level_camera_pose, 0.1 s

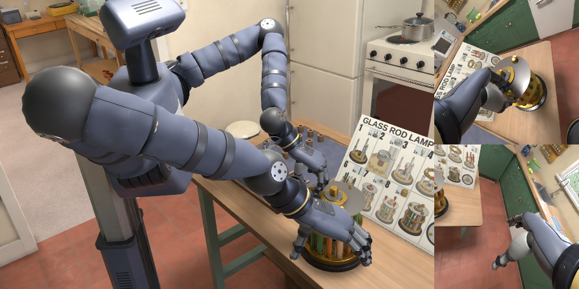R 142 552 541, 0 100 0, 100 0 -3, 96, tips 15 -12 123, 21 106 124, 4 106 125, -13 107 122, -28 104 102. L 188 690 919, 1 100 0, -91 0 42, 12, tips 15 -32 124, 23 -59 125, 6 -59 125, -10 -43 56, -22 -42 51. Base. Camera 892, -5 49 87, 99 11 0
R535638385500600500600500497096t500500500i500500500m500500500r500500500l500500500 L547672480501600500409500542012t500500500i500500500m500500500r500500500l500500500 B500500500

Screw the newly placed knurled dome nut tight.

L547672480500600500411500545000t497476490i498512495m499510496r499500501l501500501
